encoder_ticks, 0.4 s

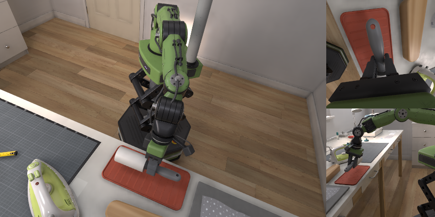R joints -68 71 4 46 15 46 100, 283 569 834, 21 22 -95, 65 69 31, 25. Torso joints 180. Camera 429 818 1432, -34 -59 -74, -91 39 12
1273,2851,2089,2566,2215,2571,3187,25,180

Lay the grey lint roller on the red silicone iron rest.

1272,2891,2090,2545,2215,2552,3189,0,180
